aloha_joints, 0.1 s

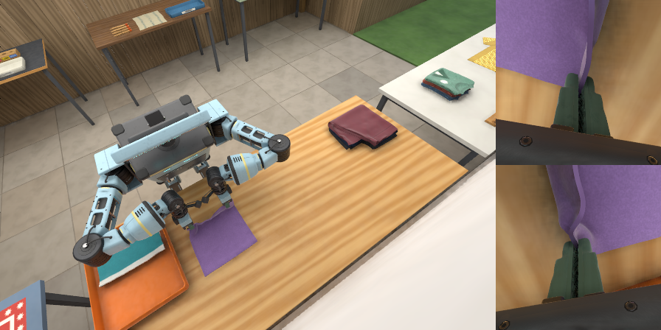R joints 124 32 -95 135 77 -88 14, 374 -98 859, 20 0 -98, 98 0 20, 3. L joints 123 32 -94 135 78 -90 14, 372 96 861, 20 0 -98, -98 0 -20, 3. Torso joints 345. Base. Camera 866 10 1874, -52 24 -82, 52 85 -8
[2.146, 0.553, -1.638, 2.360, 1.355, -1.563, 0.245, 0.03, 2.166, 0.560, -1.665, 2.362, 1.352, -1.537, 0.238, 0.03, 0.345, 0.000, 0.000, 0.000]

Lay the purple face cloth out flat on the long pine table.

[2.114, 0.547, -1.663, 2.392, 1.319, -1.560, 0.286, 0.05, 2.136, 0.553, -1.687, 2.392, 1.320, -1.535, 0.282, 0.01, 0.345, 0.000, 0.000, 0.000]
